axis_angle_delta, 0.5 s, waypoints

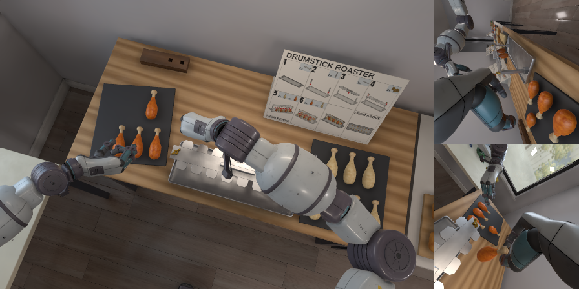R 725 147 292, 46 2 -89, 0 100 2, 9, tips 21 35 153, 24 73 155, 9 55 81. L 615 402 171, 82 1 -57, -5 100 -4, 33, tips 21 -21 153, 22 -95 155, 9 -54 93. Base. Camera 418 12 1216, 27 8 -96, 28 -96 0

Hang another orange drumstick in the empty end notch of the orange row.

right position: 2.1 -8.1 -6.3; rotation: -0.18 -0.98 0.00 5.4; gripper: 0.0; thumb: 0.0 0.5 -0.1; index: 0.1 -0.5 -0.2; middle: 0.0 0.0 0.0
left position: 1.0 4.7 -4.9; rotation: -0.01 0.95 0.30 20.9; gripper: 3.1; thumb: 0.0 -0.2 0.0; index: 0.0 0.2 0.0; middle: 0.0 0.0 -0.1
base: 0.0 0.0 0.0
